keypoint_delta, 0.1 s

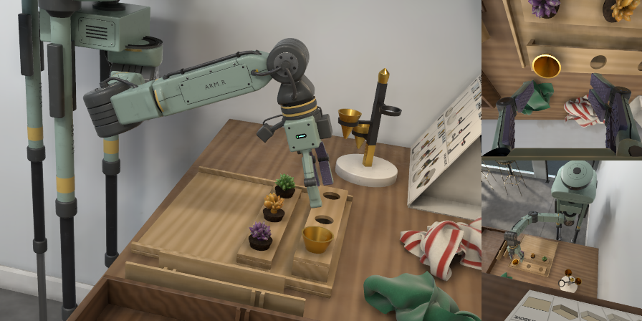R 185 467 1003, 33 94 -7, 22 0 98, 85. Base. Camera 619, 3 39 92, 100 -9 0

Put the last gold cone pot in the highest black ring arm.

R500517474500500495502501504 B500500500
